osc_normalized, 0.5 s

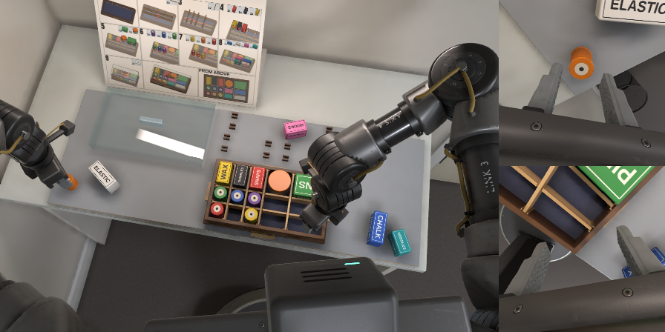R 356 -111 95, 0 1 -100, 63 -77 0, 77. L 507 489 80, 0 0 -100, -86 -51 0, 44. Base. Camera 103 57 1113, 35 -2 -93, -8 -100 -1

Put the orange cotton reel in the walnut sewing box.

[-0.093, -0.512, -0.010, 0.003, -0.006, 0.523, -0.54, 0.000, 0.000, 0.000, 0.000, 0.000, 0.000, 0.20, 0.000, 0.000, 0.000]
